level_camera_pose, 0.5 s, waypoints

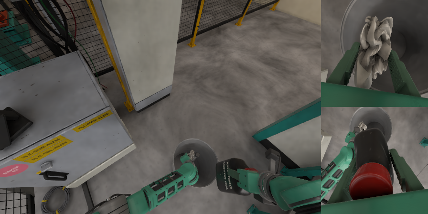R 283 499 30, 4 97 26, 99 0 -16, 57. L 197 912 150, 23 87 45, 57 25 -78, 55. Base. Head 23 58. Camera 1406, 0 85 53, 100 0 0
R571625258504597526599500484057 L549728288523587545557525422055 B500500500 E500500

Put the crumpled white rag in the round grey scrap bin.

R571637258504596526599500484048 L549740288523587545557525422049
